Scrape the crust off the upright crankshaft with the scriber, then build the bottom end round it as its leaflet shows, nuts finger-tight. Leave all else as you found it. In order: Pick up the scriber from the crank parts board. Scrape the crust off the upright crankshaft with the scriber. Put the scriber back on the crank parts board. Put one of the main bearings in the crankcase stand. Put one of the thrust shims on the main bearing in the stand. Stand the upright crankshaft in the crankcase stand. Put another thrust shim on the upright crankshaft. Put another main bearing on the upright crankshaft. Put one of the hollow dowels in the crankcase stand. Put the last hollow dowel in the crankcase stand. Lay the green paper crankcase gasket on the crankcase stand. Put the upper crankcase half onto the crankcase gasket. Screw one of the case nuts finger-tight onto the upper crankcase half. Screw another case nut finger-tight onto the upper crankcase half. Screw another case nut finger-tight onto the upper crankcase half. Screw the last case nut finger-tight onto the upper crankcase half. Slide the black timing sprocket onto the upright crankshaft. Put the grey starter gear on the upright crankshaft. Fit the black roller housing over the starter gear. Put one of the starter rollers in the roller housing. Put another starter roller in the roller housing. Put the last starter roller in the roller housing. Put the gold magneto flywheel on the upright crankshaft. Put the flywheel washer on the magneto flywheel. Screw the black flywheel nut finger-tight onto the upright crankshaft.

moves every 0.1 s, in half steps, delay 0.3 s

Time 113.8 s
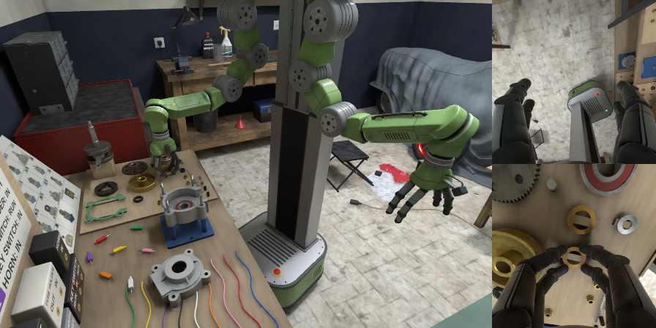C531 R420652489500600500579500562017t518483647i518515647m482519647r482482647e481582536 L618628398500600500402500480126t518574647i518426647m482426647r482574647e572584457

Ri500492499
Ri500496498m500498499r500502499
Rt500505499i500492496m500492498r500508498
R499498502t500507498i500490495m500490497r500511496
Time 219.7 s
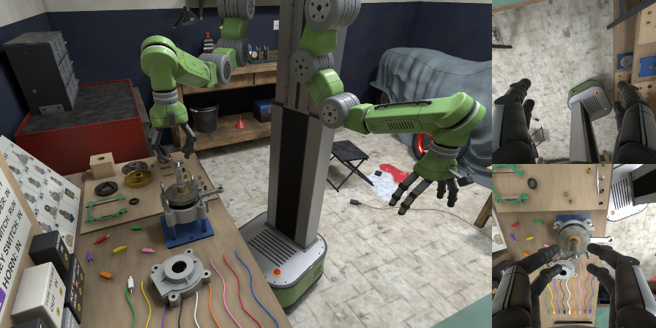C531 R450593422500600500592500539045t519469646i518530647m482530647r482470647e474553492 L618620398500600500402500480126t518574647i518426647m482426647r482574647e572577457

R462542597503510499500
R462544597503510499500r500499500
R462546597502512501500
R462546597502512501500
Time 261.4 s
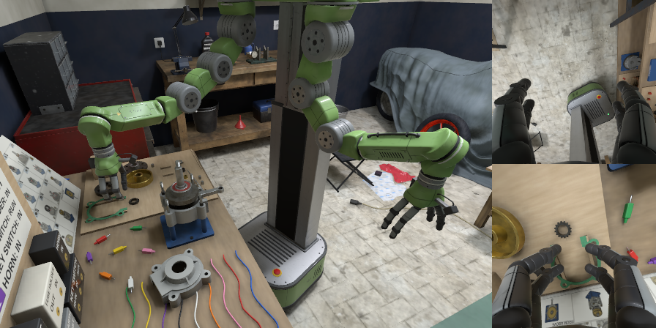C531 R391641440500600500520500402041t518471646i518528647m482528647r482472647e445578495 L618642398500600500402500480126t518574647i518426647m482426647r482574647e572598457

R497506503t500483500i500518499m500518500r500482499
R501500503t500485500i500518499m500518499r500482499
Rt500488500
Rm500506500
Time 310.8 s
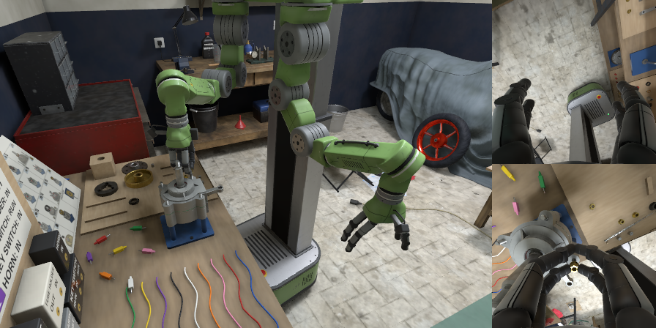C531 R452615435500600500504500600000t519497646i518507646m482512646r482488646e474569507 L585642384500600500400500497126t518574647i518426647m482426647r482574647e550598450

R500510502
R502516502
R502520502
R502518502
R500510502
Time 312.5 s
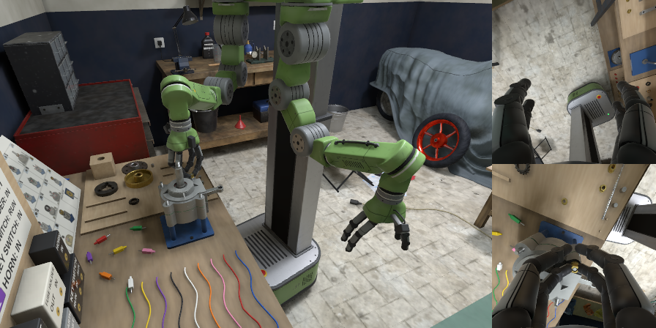C531 R454619438500600500575500566003t519490647i518509647m482512647r482489647e474576509 L585642384500600500400500497126t518574647i518426647m482426647r482574647e550598450

R518498503502608500500e506496499
R516500501500608500500m500495498e505500495
R515500497500608500500r500504498e505500493
R514500492500608498500m500495498e503498492
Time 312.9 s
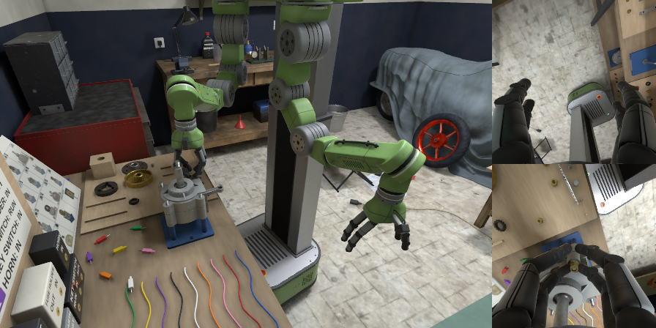C531 R457619438500600500600500494004t519490647i518510647m482512648r482488648e476579510 L585642384500600500400500497126t518574647i518426647m482426647r482574647e550598450

R512500490500608498500m500496499r500503499e502498490
R510500490500608500500e502500488
R506500489500608500500r500501500e500500488
R504500489500600500500e498498487
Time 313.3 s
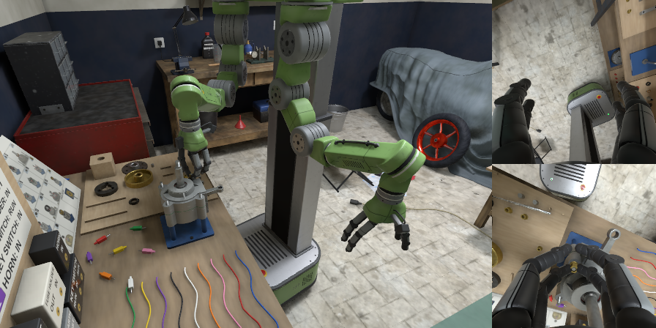C531 R460619437500600500567500426004t519490647i518510647m482510647r482490646e477579509 L585642384500600500400500497126t518574647i518426647m482426647r482574647e550598450

R503500494500564500500
R502500498498526500500r500502500
Rm500499500
hold
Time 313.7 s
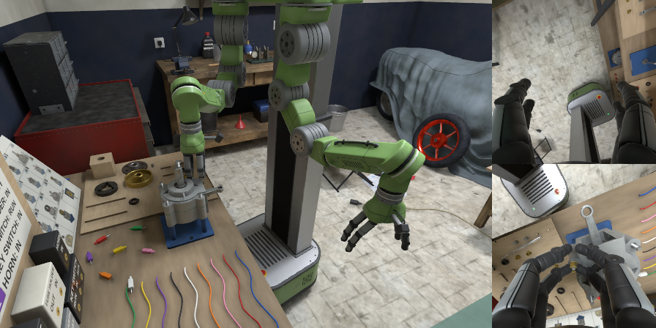C531 R461619434500600501498501400004t519490647i518510647m482508646r482490646e477578506 L585642384500600500400500497126t518574647i518426647m482426647r482574647e550598450

Rt500497500i500503500m500503500r500499500
Rt500494500i500506500m500508500r500495500
Ri500506500m500510500r500494500
Rm500507500r500496500
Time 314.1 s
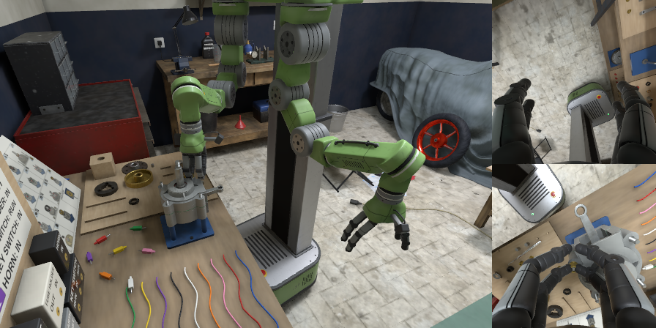C531 R461619434500600500495500400004t519490647i518510647m482508646r482490647e477579506 L585642384500600500400500497126t518574647i518426647m482426647r482574647e550598450

Rm500503501r500499500
hold
R497506506502492498500
R496506511502456498500
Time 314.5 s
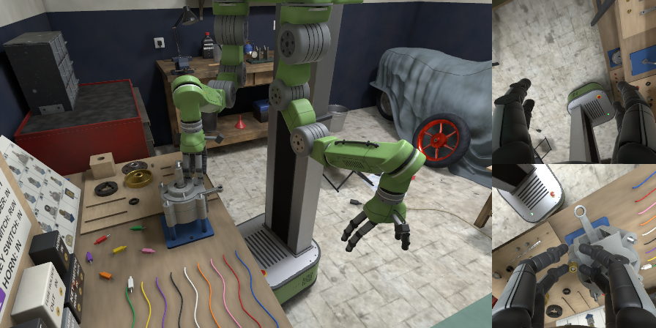C531 R461618434500600499496499400016t519484647i518516647m482516646r482484647e477579506 L585642384500600500400500497126t518574647i518426647m482426647r482574647e550598450

R495506517502416500500
R494504519502394500500
R493502517502390500500
R491500517502390498500
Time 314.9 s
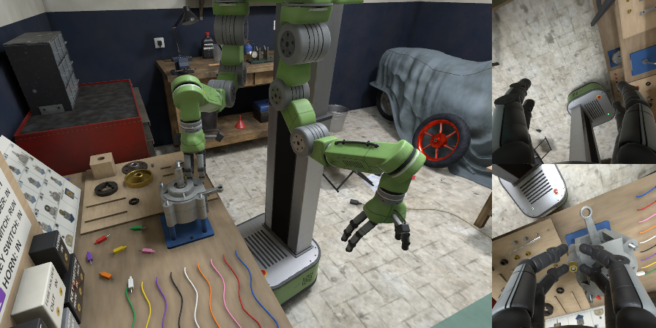C531 R461619435500600499516499401016t519484647i518516647m482516646r482484647e477578507 L585642384500600500400500497126t518574647i518426647m482426647r482574647e550598450

R487500514502390500500e498474512
R486502512500390500500e496472509 Le500506498
R484502509500390500500
R485500505500392500500
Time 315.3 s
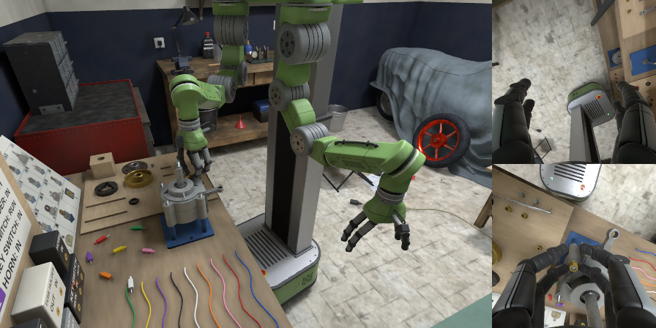C531 R459619438500600500581500441016t519484647i518516647m482516646r482484647e477575510 L585642384500600500400500497126t518574647i518426647m482426647r482574647e550598450

R484494499500392500500
R484496497500392500500
R485498495500392500500e494488491
R487496492498392502500e494494489
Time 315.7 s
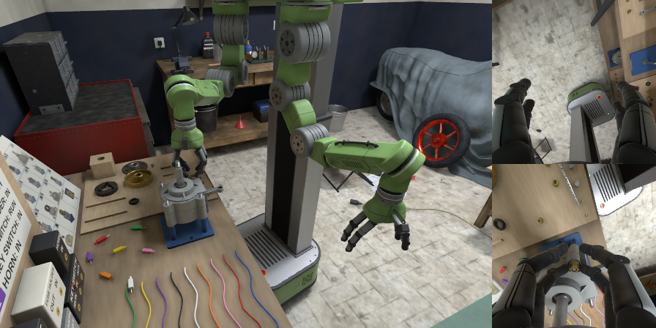C531 R456619439500600500599500516016t519484647i518516647m482516647r482484647e476570512 L585642384500600500400500497126t518574647i518426647m482426647r482574647e550599450

R490498488498390502500e494496487
R494498487500390500500
R498500487500398500500e497492485
R501502492500434500500e498502489
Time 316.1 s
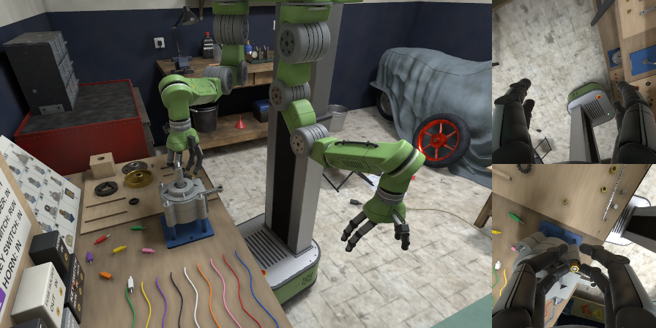C531 R453618437500600500559500581016t519484647i518516647m482517647r482485646e475567510 L585642384500600500400500497126t518574647i518426647m482426647r482574647e550599450

hold
hold
hold
hold
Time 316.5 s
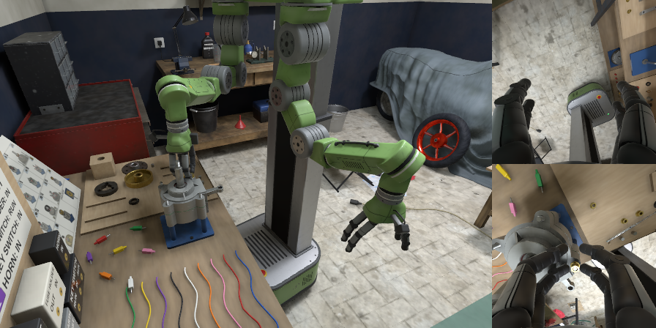C531 R452618434500600500504500600016t519484647i518516647m482517647r482485646e474566508 L585642384500600500400500497126t518574647i518426647m482426647r482574647e550599450

Rt500503500i500497500m500496500r500503500
Rt500505500i500494500m500494500r500505500
Rt500505500m500494500r500505500
Rt500503499i500495498m500495498r500504498
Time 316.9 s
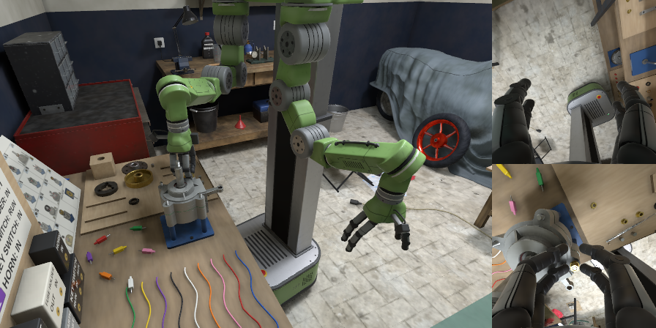C531 R452618434500600500504500600016t519484647i518516647m482517647r482484647e474566508 L585642384500600500400500497126t518574647i518426647m482426647r482574647e550599450

Rt500509496i500486494m500484493r500514494
Rt500514494i500479490m500477489r500522490
Rt500512495i500483492r500521491
R501498504500502500500t500509495i500487493m500480490r500519491
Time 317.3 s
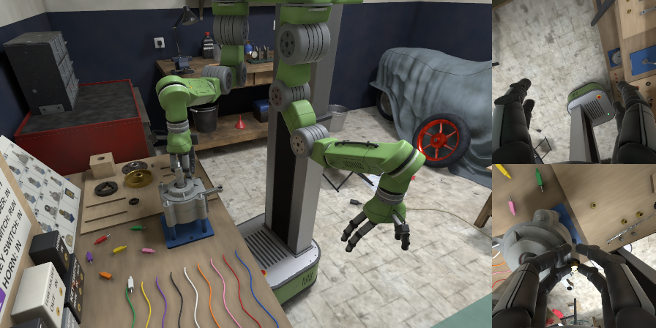C531 R452619434500600500504500600003t519490646i518509646m482511647r482489646e474566508 L585642384500600500400500497126t518574647i518426647m482426647r482574647e550599450

R503498507500512500500t500497502i500505503m500498500r500501501
R504498511500548500500r500502500
R505498517500586500500
R507500520500604500500
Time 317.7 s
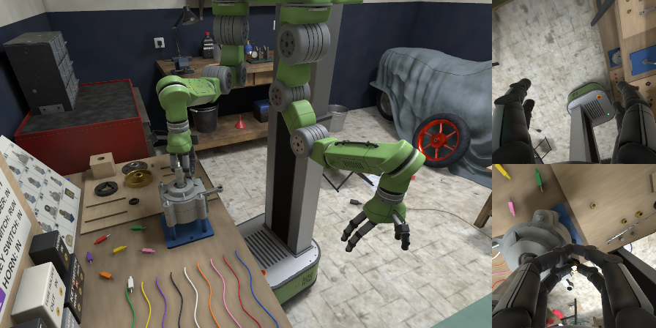C531 R452619435500600500506500600000t519494645i518504644m482511646r482489646e474566508 L585642384500600500400500497126t518574647i518426647m482426647r482574647e550599450

R511500516500606500500i500501500m500496499r500504499
R514500515500608500500r500505499
R514500513500608500500r500506499
R515500509502608500500m500494498r500507498
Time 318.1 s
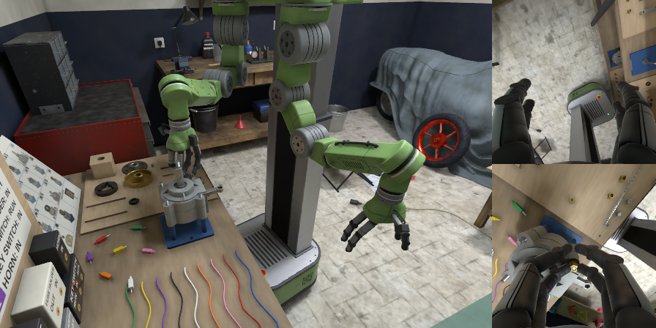C531 R453618437500600500561500579002t519491647i518509647m482512648r482487648e475570510 L585642384500600500400500497126t518574647i518426647m482426647r482574647e550599450

R517500505502608498500r500508497
R518500501500606500500r500508497
R516500499500608500500m500493497r500509497e505512497
R517500497500608500500m500492497r500509497e503502494
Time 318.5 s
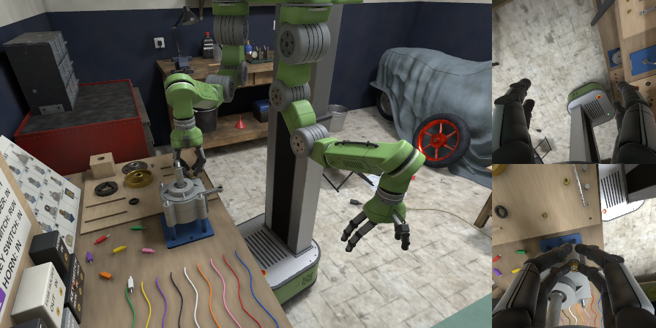C531 R456618439500600500599500513003t519491647i518509647m482513648r482487648e476575511 L585642384500600500400500497126t518574647i518426647m482426647r482574647e550599450

R515500495500608500500r500510496e503498492
R512500490500608500500m500491496e502500490
R510500490500608498500m500490496e501502486 Le500500498
R506498487500608498500r500511495e499502484 Le500498498
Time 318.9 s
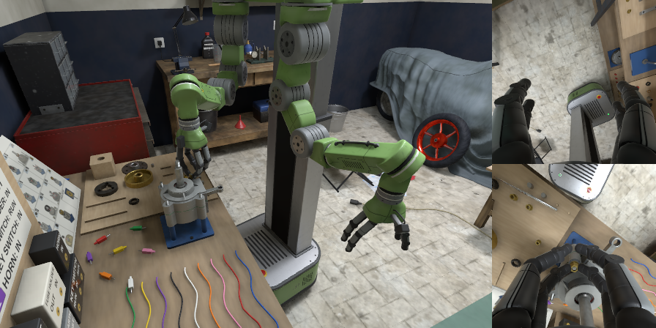C531 R459618438500600500580500440003t519491647i518509647m482513648r482488648e477578510 L585642384500600500400500497126t518574647i518426647m482426647r482574647e550599450

R504498489500600500500m500489496e499502486 Le500496500
R501498494500564500500
R500498498498526500500m500488495r500512495
hold
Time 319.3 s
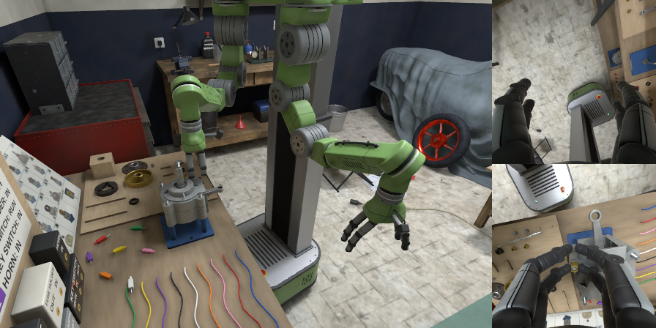C531 R461618435500600501515501401003t519491647i518509647m482513647r482488647e477578508 L585642384500600500400500497126t518574647i518426647m482426647r482574647e550599450

Rm500487495
Rt500497500i500503500m500489495r500510495
Rt500493500i500507500m500494495r500506495
Ri500506500m500495495r500505495
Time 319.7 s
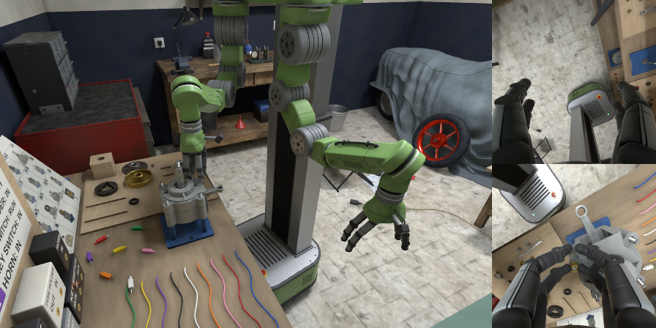C531 R461618434500600500495500400003t519491647i518509647m482512647r482488647e477578506 L585642384500600500400500497126t518574647i518426647m482426647r482574647e550599450

R501498504r500504496
Rm500498498r500503498
Rm500499499r500501499
R501498504500492500500m500499500
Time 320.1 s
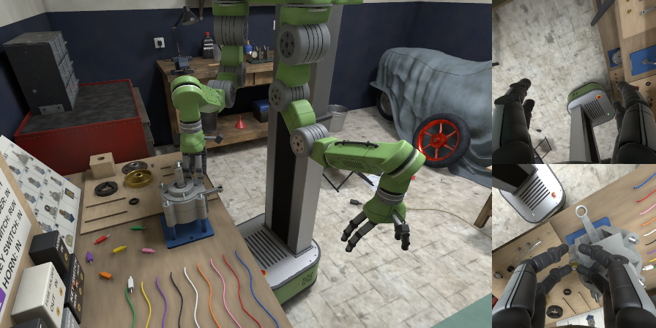C531 R461619434500600500495500400015t519484647i518515647m482511644r482489644e477579506 L585642384500600500400500497126t518574647i518426647m482426647r482574647e550599450

R500500510500456500500m500499500r500500501
R497500516500416500500r500500501
R495500517500396500500m500499501r500499501
R493500517500392500500m500500501
R491498517500392500500
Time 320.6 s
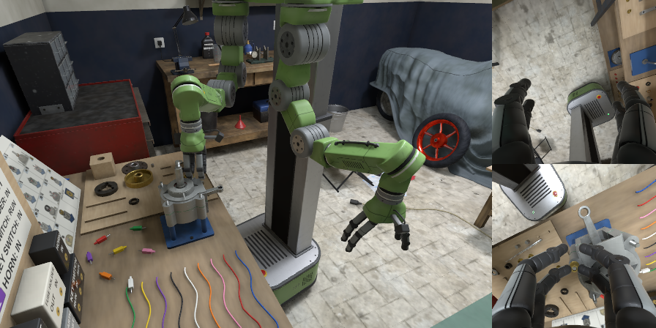C531 R461618435500600500508500400016t519484647i518516647m482513645r482487644e477578507 L585642384500600500400500497126t518574647i518426647m482426647r482574647e550599450

R487500514500392500500r500500501
R486500510500392500500m500499500e498476510
R484498507500390500500m500501501r500499501e497472508 Le500496500
R483498505498390500500r500499500
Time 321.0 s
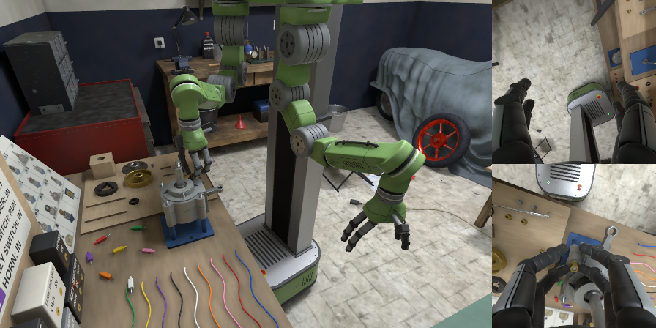C531 R460618438500600500575500434016t519484647i518516647m482515646r482486646e477575511 L585642384500600500400500497126t518574647i518426647m482426647r482574647e550599450

R484500501498392500500r500499500
R486498497500392502500m500501500
R487498494500392502500e494492491
R487498492500392500500e494500487
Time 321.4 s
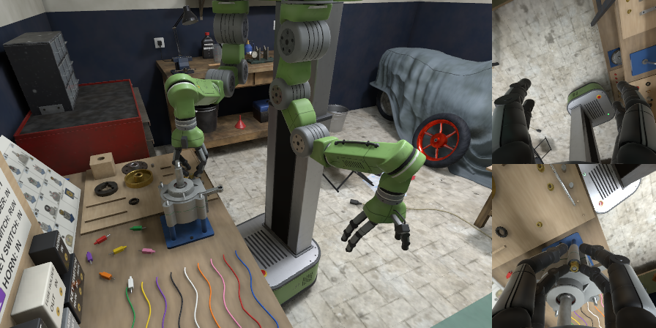C531 R456619439501600500600499506016t519484647i518516647m482515647r482485647e476570512 L585642384500600500400500497126t518574647i518426647m482426647r482574647e550598450

R490498490500392500500
R492498488498390500500
R498500487498398500500e496492487
R503502492500434500500e500500490
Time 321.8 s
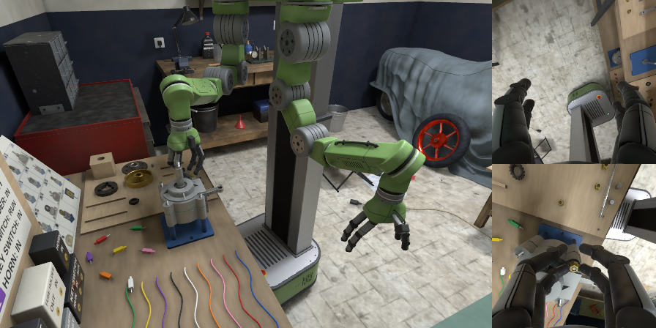C531 R453619437500600500567500575016t519484647i518516647m482516647r482485646e475568510 L585642384500600500400500497126t518574647i518426647m482426647r482574647e550599450

hold
hold
R501500504
R499500504500500500500
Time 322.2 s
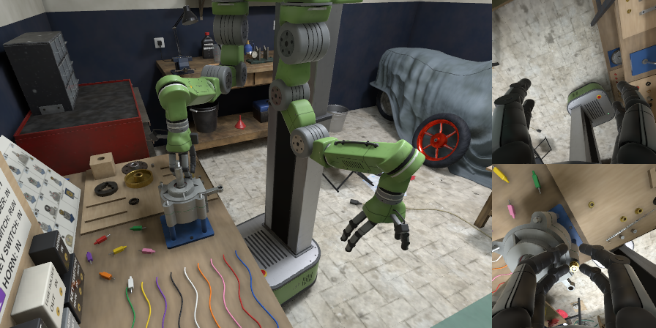C531 R452618435500600500506500600016t519484647i518516647m482516647r482485646e474566508 L585642384500600500400500497126t518574647i518426647m482426647r482574647e550599450

hold
Rt500506500i500495500m500494500r500505500
hold
Ri500495500r500505500
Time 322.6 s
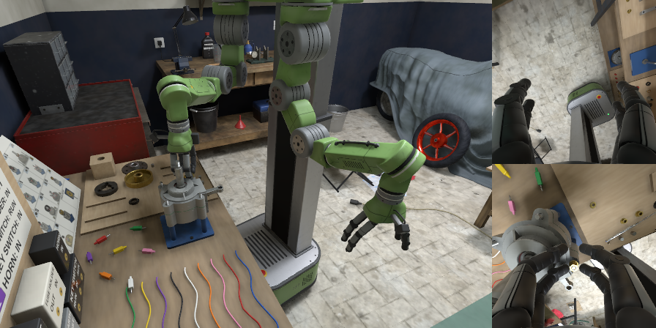C531 R452618435500600500504500600016t519484647i518516647m482516647r482484647e474566508 L585642384500600500400500497126t518574647i518426647m482426647r482574647e550599450

Rt500502499i500496498m500496498r500504498
R502498502500502500500t500506497i500490496m500489495r500511496
R501498504500504500500t500501500i500499500m500497499r500504499
R501498506500528500500m500496499
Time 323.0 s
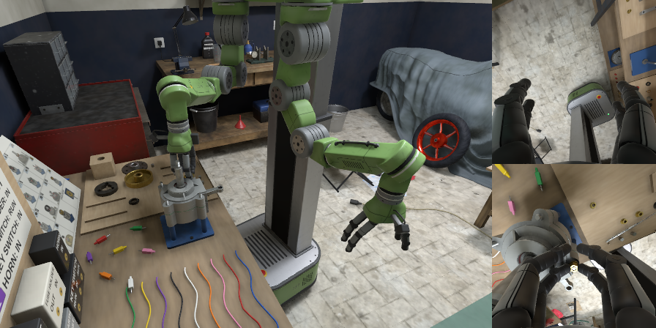C531 R452619435500600500504500600006t519489647i518511647m482512647r482487647e474566508 L585642384500600500400500497126t518574647i518426647m482426647r482574647e550599450

R504498513500568500500r500505499
R507498518500598500500m500495499r500505499
R509498518500608502500
R511500516500608500500r500505499
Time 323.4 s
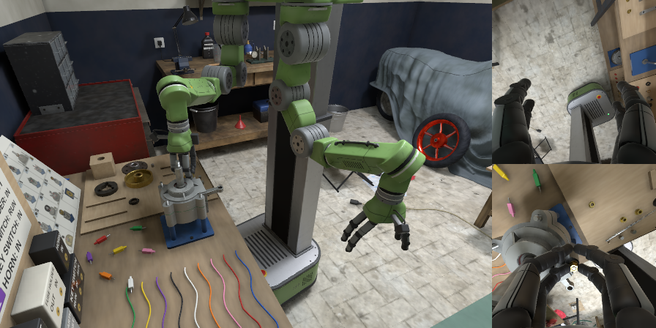C531 R452618435500600500512500599001t519491646i518508646m482512647r482488647e474566508 L585642384500600500400500497126t518574647i518426647m482426647r482574647e550599450

R514500513500606500500r500506498
R514500511500606500500m500494498r500507498
R515500507502608500500r500508497
R518500503502608498500m500493497r500509497
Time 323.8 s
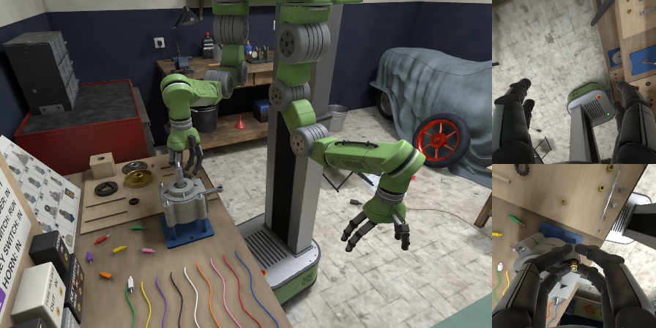C531 R454618438500600500576500565002t519491647i518509646m482512648r482487648e475572511 L585642384500600500400500497126t518574647i518426647m482426647r482574647e550599450

R518500501500608500500m500492497
R516500499500608500500r500510496e505510495
R515500495500608500500m500491497e503502492
R514498492500608500500m500491496r500511496e502498490
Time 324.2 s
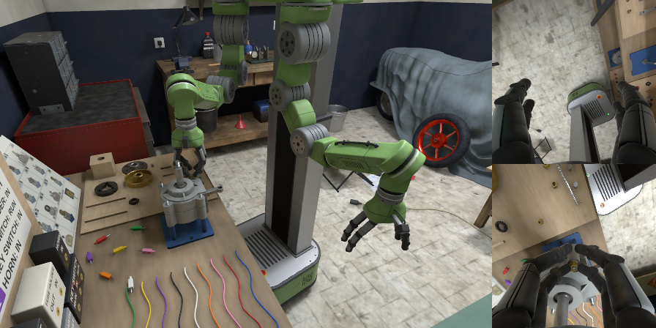C531 R457618439500600500600500494002t519491647i518509646m482512648r482487648e476577511 L585642384500600500400500497126t518574647i518426647m482426647r482574647e550599450

R512498490500606500500m500490496e502498490
R508498489500606498500r500512495e500498488
R504500487498608500500m500489495e498500487
R502500490498586500500
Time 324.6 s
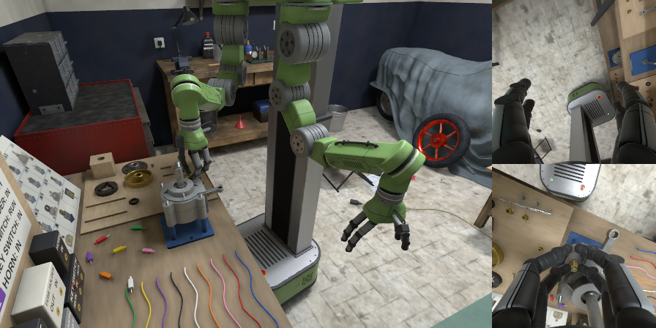C531 R460618437500600500566500425002t519491647i518509646m482512648r482488648e477578509 L585642384500600500400500497126t518574647i518426647m482426647r482574647e550599450

R501498496500544500500m500488495r500513495
hold
Rm500488495
Rr500512494
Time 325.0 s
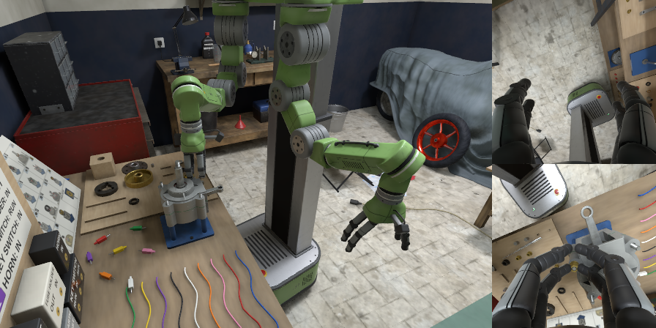C531 R461619434500600500501500400002t519491647i518509646m482512647r482488647e477578507 L585642384500600500400500497126t518574647i518426647m482426647r482574647e550599450

Rm500487495r500513494
Rt500494500i500506500m500493496r500507495
Rt500493500i500507500m500494496r500506495
Rm500496496r500505495
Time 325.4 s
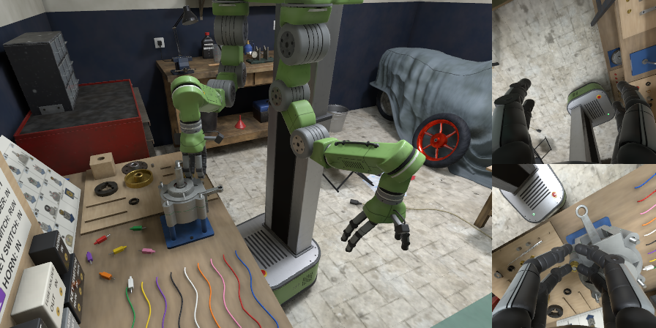C531 R461619434500600500496500400002t519491647i518509646m482512647r482489647e477578506 L585642384500600500400500497126t518574647i518426647m482426647r482574647e550599450

Rm500496497r500504497
Rm500498498r500502498
Rm500499499r500501499
R501498506498478500500r500501500
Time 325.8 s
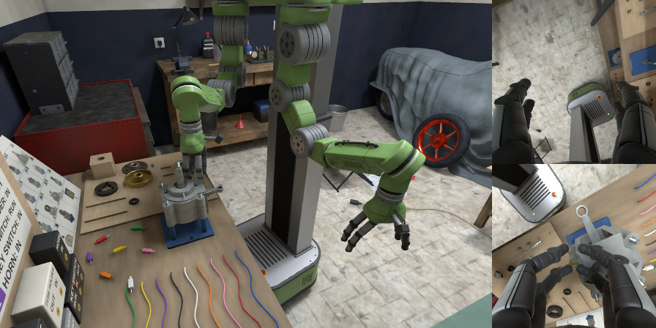C531 R461619434500600500496500400015t519485647i518515646m482511645r482490644e477578506 L585642384500600500400500497126t518574647i518426647m482426647r482574647e550599450

R500498512498436500500m500499500r500500501
R497498518500404500500m500499500r500500501
R494500519500392500500m500500501r500500501
R491500517500390500500m500501500r500500501
R489500514500390500500m500501500r500499500
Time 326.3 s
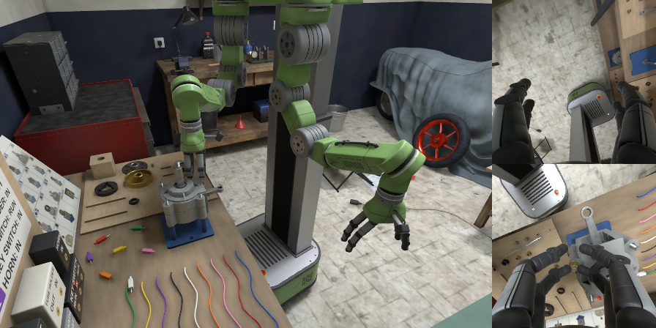C531 R461618435500600500516500401016t519484647i518516646m482513645r482487645e477578508 L585642384500600500400500497126t518574647i518426647m482426647r482574647e550599450

R488500512500392500500r500499500e498476512
R486500510500392500500m500501501e498472510 Le500496500
R485498505500392500500r500499501
R483500503500392500500m500501501r500499501
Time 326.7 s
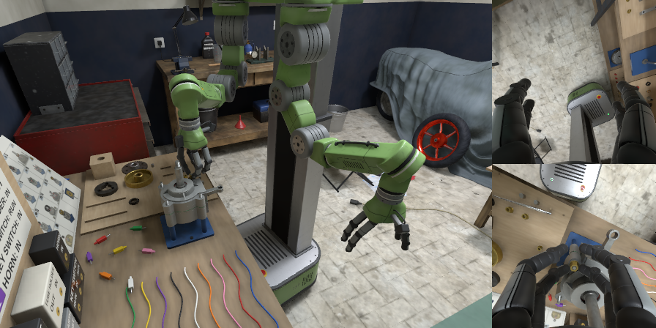C531 R459618438500600500581500441016t519484647i518516646m482514645r482486646e477574511 L585642384500600500400500497126t518574647i518426647m482426647r482574647e550599450

R484498499498392500500e494494497
R486498497498390500500
R487498494498390502500e494496491
R488496490500392502500
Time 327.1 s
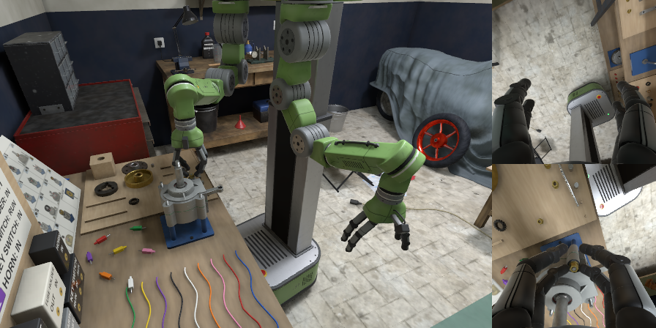C531 R456618439501600500599499515016t519484647i518516646m482516646r482484647e476569512 L585642384500600500400500497126t518574647i518426647m482426647r482574647e550599450

R492500490500392502500
R494498487500390500500e497490485
R500500490500414500500
R503502494500456500500
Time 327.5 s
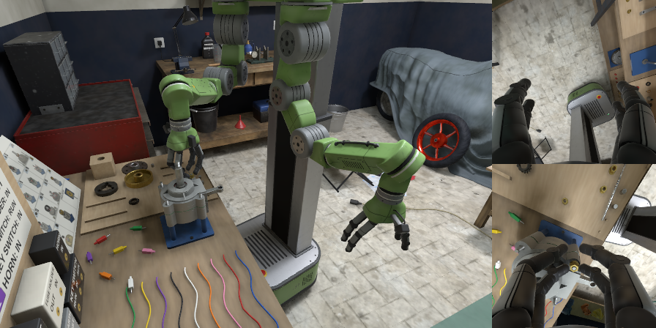C531 R453618437500600500559500581016t519484647i518516646m482516647r482484647e475567510 L585642384500600500400500497126t518574647i518426647m482426647r482574647e550599450

hold
R501500504
hold
Rt500505500i500496500m500495500r500505500
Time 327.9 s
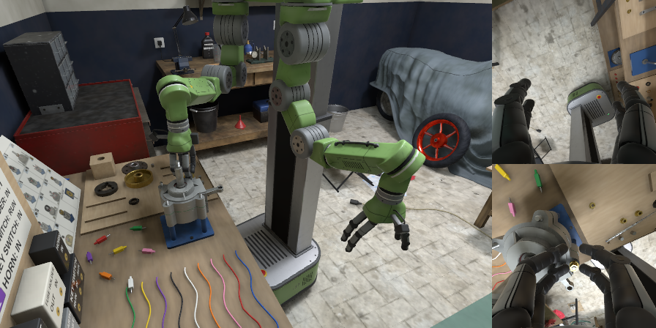C531 R452618435500600500505500600016t519484647i518516646m482516647r482484647e474566508 L585642384500600500400500497126t518574647i518426647m482426647r482574647e550600450

hold
Rt500505500i500496500m500495500r500505500
Rt500502499i500498499m500497498r500504498
Rt500506497i500490496m500488495r500513495
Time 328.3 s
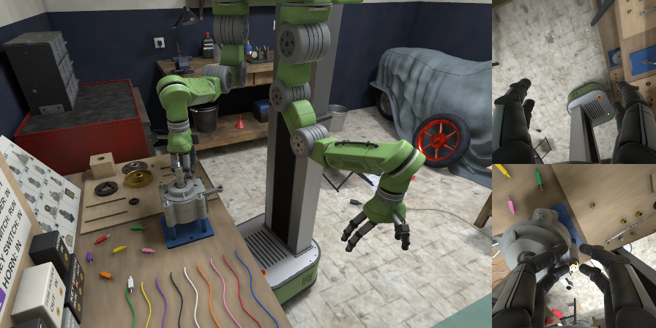C531 R452618435500600500504500600014t519485647i518515646m482515647r482485647e474566508 L585642384500600500400500497126t518574647i518426647m482426647r482574647e550600450

Rt500511494i500483492m500480490r500520490
Rt500512494i500482491m500477489r500524488
Ri500485492m500477488r500524488
hold
